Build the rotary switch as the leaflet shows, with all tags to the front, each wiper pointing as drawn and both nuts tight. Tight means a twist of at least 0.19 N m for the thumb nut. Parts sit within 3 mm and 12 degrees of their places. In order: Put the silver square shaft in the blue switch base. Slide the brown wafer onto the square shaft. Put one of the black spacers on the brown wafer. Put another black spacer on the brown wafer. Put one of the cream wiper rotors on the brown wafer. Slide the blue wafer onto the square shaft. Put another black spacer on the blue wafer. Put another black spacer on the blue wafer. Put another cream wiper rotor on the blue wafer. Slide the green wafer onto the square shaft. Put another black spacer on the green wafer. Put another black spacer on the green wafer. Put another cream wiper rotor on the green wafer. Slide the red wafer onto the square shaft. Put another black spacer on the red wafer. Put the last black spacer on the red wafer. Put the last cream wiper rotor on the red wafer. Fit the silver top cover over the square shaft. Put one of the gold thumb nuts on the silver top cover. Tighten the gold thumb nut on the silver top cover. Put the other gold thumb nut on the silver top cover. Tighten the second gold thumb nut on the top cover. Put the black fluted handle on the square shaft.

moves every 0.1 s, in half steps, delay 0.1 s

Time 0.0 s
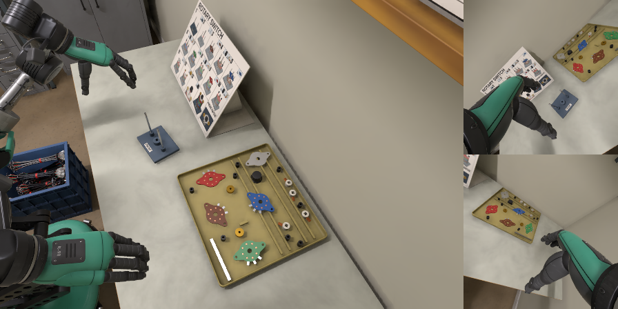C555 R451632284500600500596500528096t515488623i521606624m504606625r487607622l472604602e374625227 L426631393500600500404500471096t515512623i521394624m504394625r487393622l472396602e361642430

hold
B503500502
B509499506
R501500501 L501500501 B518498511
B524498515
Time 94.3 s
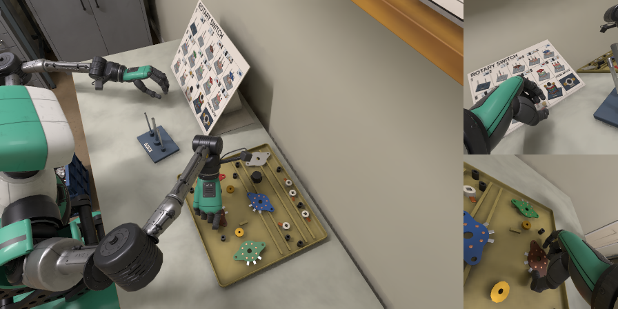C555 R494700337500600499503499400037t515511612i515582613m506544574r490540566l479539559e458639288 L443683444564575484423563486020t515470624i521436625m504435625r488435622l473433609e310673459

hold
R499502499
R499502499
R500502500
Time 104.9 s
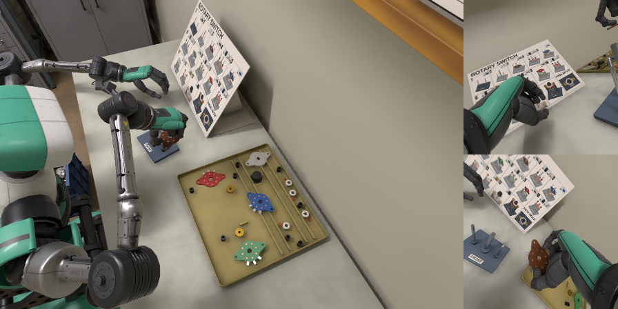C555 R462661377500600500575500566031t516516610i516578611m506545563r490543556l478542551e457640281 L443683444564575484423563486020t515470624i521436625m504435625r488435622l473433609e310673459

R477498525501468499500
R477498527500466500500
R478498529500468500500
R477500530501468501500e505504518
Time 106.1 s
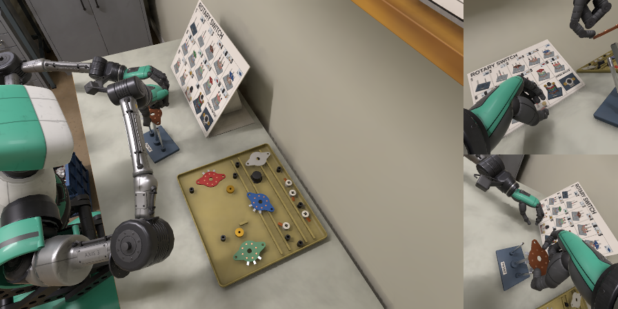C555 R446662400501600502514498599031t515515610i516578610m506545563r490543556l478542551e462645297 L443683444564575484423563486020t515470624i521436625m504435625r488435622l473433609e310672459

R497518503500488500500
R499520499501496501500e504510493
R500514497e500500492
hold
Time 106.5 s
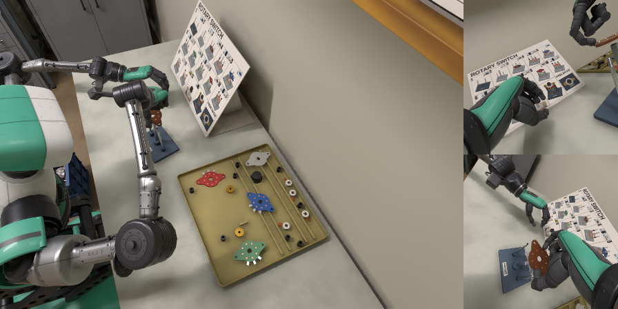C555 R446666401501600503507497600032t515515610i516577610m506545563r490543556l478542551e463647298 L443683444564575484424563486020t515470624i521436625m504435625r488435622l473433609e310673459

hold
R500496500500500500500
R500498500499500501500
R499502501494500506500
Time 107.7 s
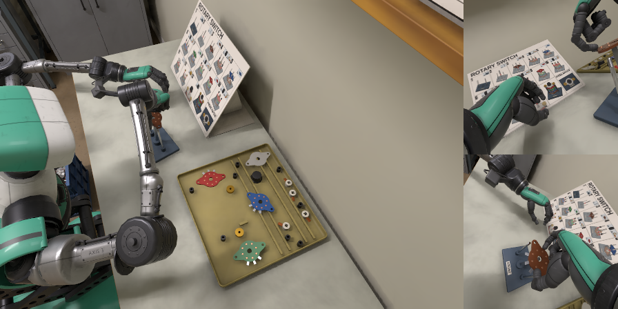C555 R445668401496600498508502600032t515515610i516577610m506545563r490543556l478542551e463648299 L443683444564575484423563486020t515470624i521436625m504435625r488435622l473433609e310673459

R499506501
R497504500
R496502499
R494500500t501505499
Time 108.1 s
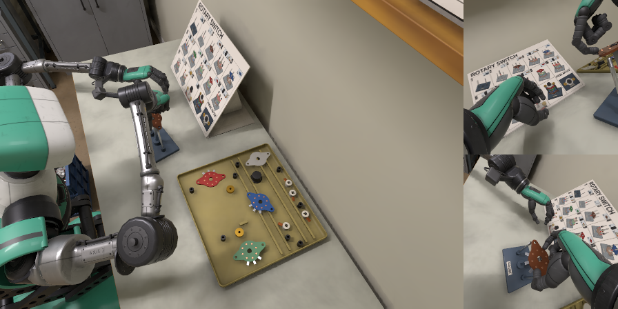C555 R445670401496600498508502600032t515515610i516577610m506545563r490543556l478542551e463648299 L443683444564575484423563486020t515470624i521436625m504435625r488435622l473433609e310673459

R494500500
R493500502
R492500500
hold
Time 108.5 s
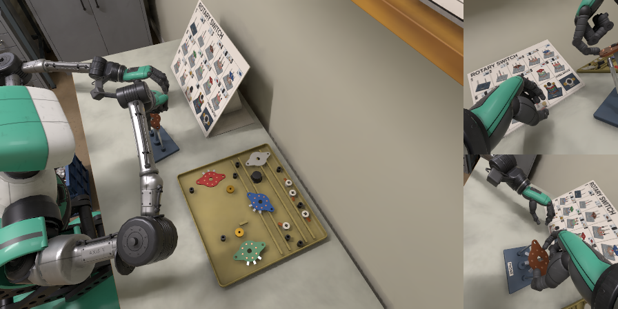C555 R444670401496600498508502600032t515515610i516577610m506545563r490543556l478542551e463648300 L443683444564575484423563486020t515470624i521436625m504435625r488435622l473433609e310673459

hold
R500500500
hold
hold
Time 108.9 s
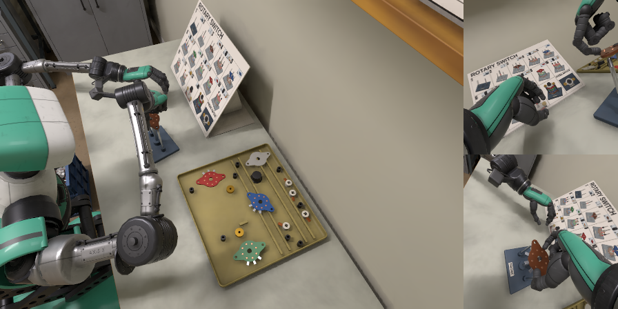C555 R443670401496600498508502600032t515515610i516577610m506545563r490543556l478542551e463648300 L443683444564575484423563486020t515470624i521436625m504435625r488435622l473433609e310673459

R499500499501498499500
R500500497501496499500
R500500497
R501502499
R500504500
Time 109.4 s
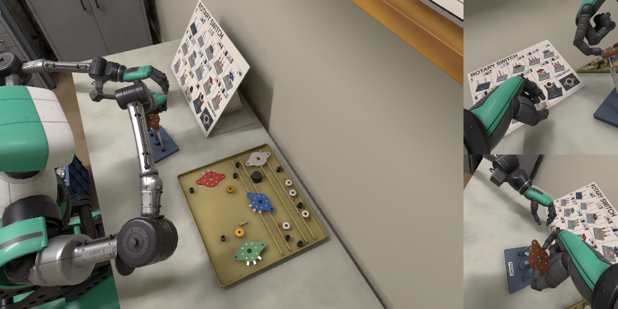C555 R443670401497600499506502600032t515515610i516577610m506545563r490543556l478542551e463649299 L443683444564575484423563486020t515470624i521436625m504435625r488435622l473433609e310673459

R501504499
R501504499
R501504499
R500506500
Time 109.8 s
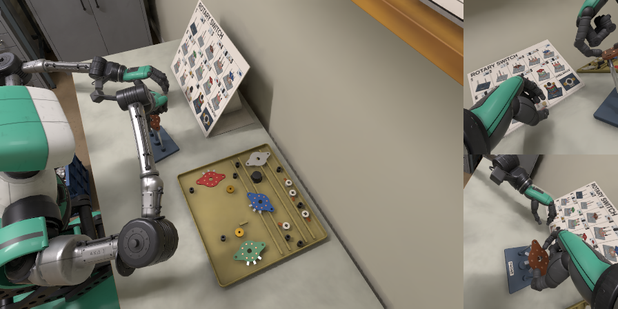C555 R444671401497600499506502600032t515515610i516577610m506545563r490543556l478542551e463649299 L443683444564575484423563486020t515470624i521436625m504435625r488435622l473433609e310673459

R500498500
hold
hold
hold
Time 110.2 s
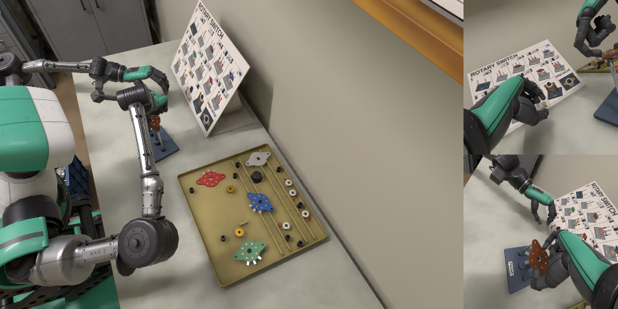C555 R444671401497600498506502600032t516515610i516578610m506545563r490543556l478542551e463649299 L443683444564575484423563486020t515470624i521436625m504435625r488435622l473433609e310673459

hold
hold
R499500499501500499500
R497498500503498494500
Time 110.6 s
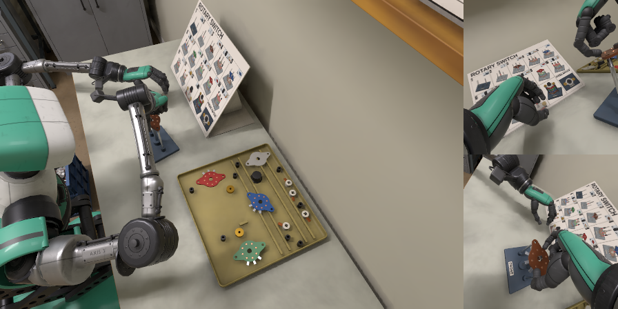C555 R444671401497600499506502600032t516515610i516578610m506545563r490543556l478542551e463649299 L443683444564575484423563486020t515470624i521436625m504435625r488435622l473433609e310673459

R497498500501498493500
hold
hold
hold
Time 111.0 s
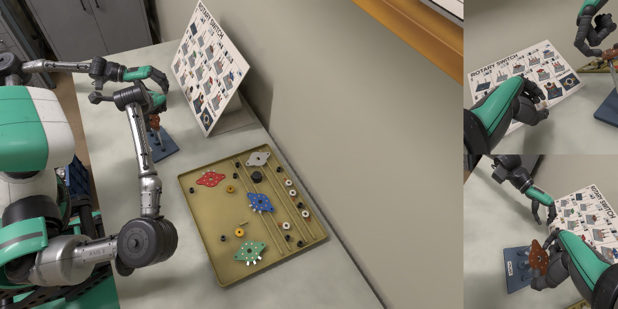C555 R444671401500600499505501600032t516515610i516578610m506545563r490543556l478542551e463649299 L443683444564575484423563486020t515470624i521436625m504435625r488435622l473433609e310673459

R499500499
R499502499
R500504500
R500504500
R499504499
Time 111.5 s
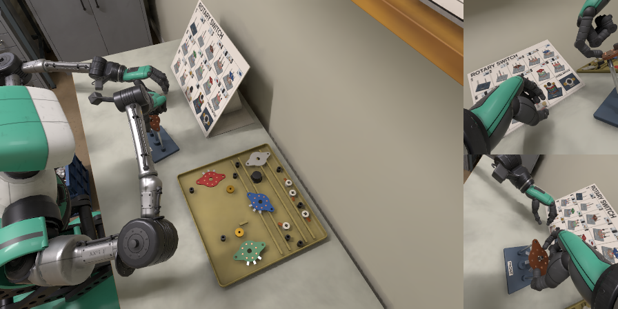C555 R444672401500600499505501600032t516515610i516578610m506545563r490543556l478542551e463649299 L443683444564575484423563486020t515470624i521436625m504435625r488435622l473433609e310673459

R499504499
R499506499t499505499i501496500
R499508499
R499510499
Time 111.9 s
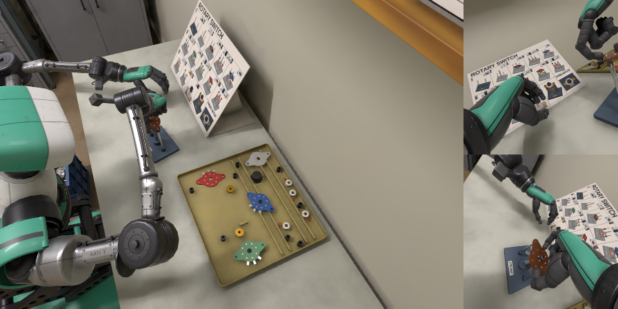C555 R443673401500600499505501600031t515516610i516578610m506545563r490543556l478542551e463649299 L443683444564575484423563486020t515470624i521436625m504435625r488435622l473433609e310673459

R499508499
R499506499
hold
hold
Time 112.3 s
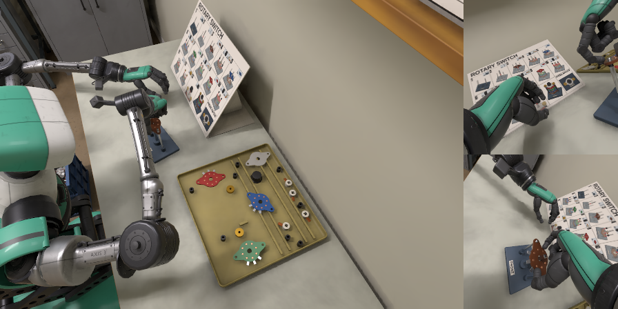C555 R443674401500600499505501600031t515516610i516578611m506545563r490543556l478542551e464650298 L443683444564575484423563486020t515470624i521436625m504435625r488435622l473433609e310673459

hold
R499500499t500502499i500497499
Rt500501500i500499500
Rt500499502i500501502
Rt499498503i500502503
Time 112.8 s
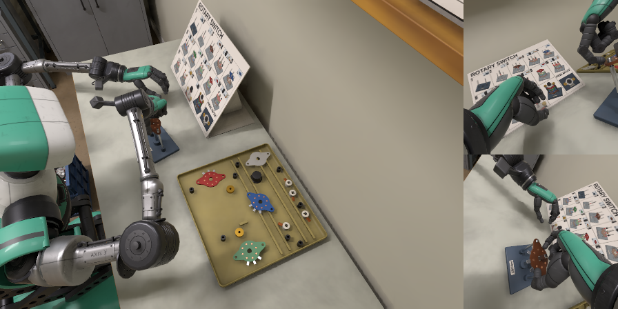C555 R443675401500600499505501600031t515516610i516578611m506545563r490543556l478542551e464650298 L443683444564575484423563486020t515470624i521436625m504435625r488435622l473433609e310673459

Rt500498504i500503505m500500501
Rt501495507i500506507m500499505r500498504l500500503
Rt501495505m500499506r500499504l501498505
Rt500495503m500500506r500497505l500499503
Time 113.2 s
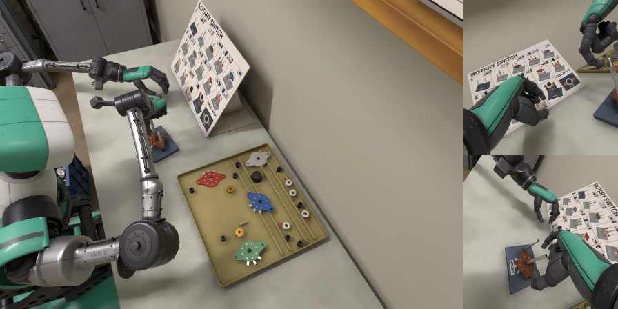C555 R443675401500600499505501600037t515512616i515584618m506545565r490542558l478542552e464650298 L443683444564575484423563486020t515470624i521436625m504435625r488435622l473433609e310673459

Rt500497501i500501501m500500506r500499506l501498505
Rt500498501m500499505l500499504
R500498500t500498501m500499504
R500496500r500500502
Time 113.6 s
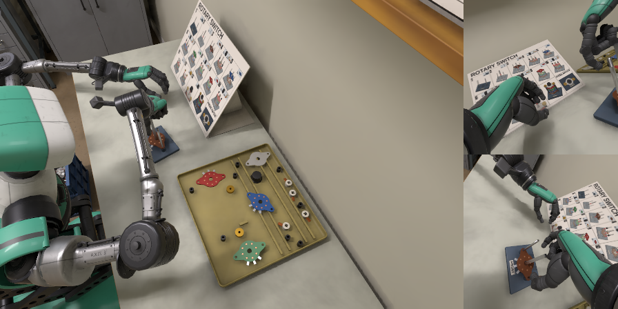C555 R443675401500600499505501600042t515508618i515586620m506544573r490540565l479539558e464650298 L443683444564575484423563486020t515470624i521436625m504435625r488435622l473433609e310673459

R501494501l500500501
R501494501
hold
R499496501
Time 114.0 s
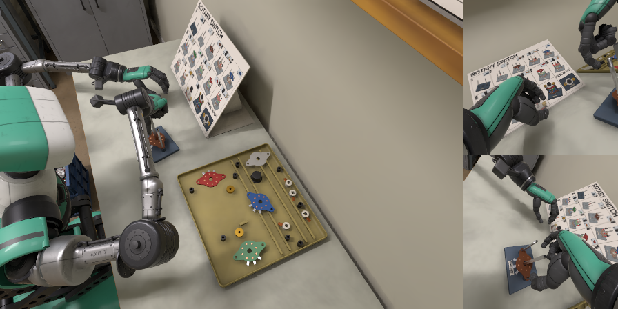C555 R444674401500600499505501600043t515507619i515586620m506544574r490540566l479539559e464650299 L443683444564575484423563486020t515470624i521436625m504435625r488435622l473433609e310673459

hold
R499498499
hold
R499494499
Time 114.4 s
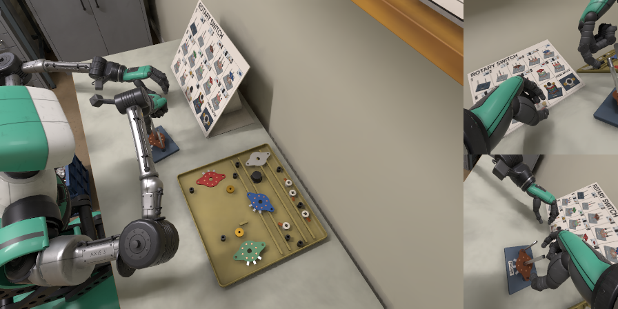C555 R443673401500600499505501600043t515507619i515586620m506544574r490540566l479539560e464650299 L443683444564575484423563486020t515470624i521436625m504435625r488435622l473433609e310673459

R500482500
R500468500
R500456500
R500456500500498500500
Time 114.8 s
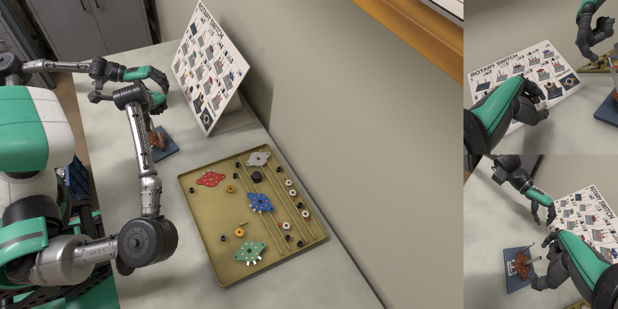C555 R443668401500600499505501600043t515507619i515586620m506544574r490540566l479539560e463648300 L443683444564575484423563486020t515470624i521436625m504435625r488435622l473433609e310673459

R503464497500496500500
R510476487500492500500e497492492
R521486470500486500500
R530492457500484500500
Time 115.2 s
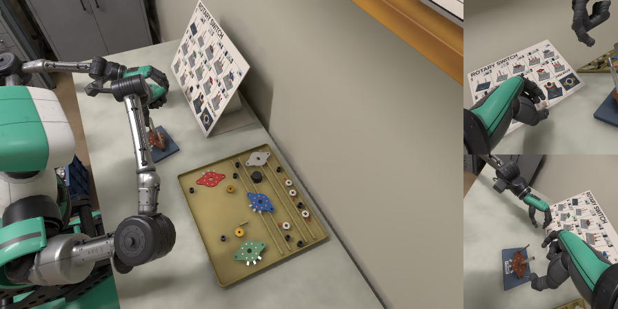C555 R446662398500600499499501600043t515507619i515586620m506544574r490540566l479539560e462647298 L443683445564575484423563486020t515470624i521436625m504435625r488435622l473433609e310673459

R536496451500486500500
R533498457500488500500
R525498465500492500500
R516498477500494500500
